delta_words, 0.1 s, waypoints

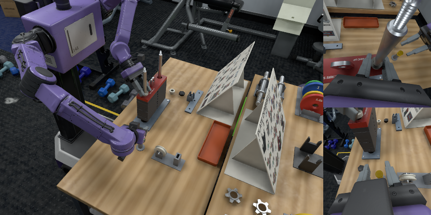R -55 759 660, 22 57 79, 96 0 -27, 42. L -43 690 821, 55 68 -49, -67 0 -74, 31. Base. Camera 1631, 3 69 72, 100 -5 0

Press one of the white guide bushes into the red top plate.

R left 1 down 1 cw 1 L right 2 away 1 tipaway 0 close 10 B500500499
